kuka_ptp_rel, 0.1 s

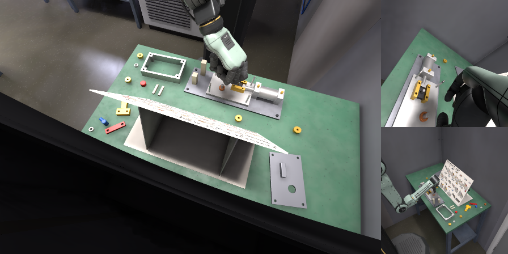R joints 1 3 113 34 -96 -63, 510 108 913, 10 -3 -99, 34 94 1, 14, tips 22 33 129, 23 80 131, 8 53 89, -13 48 79. Torso joints 713. Base. Camera 918 136 1405, -37 -14 -92, -33 94 -1

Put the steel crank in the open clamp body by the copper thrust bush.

PTP_REL {A1 0.01, A2 0.05, A3 0.20, A4 0.02, A5 -0.21, A6 0.13}
GRIP(14.2)
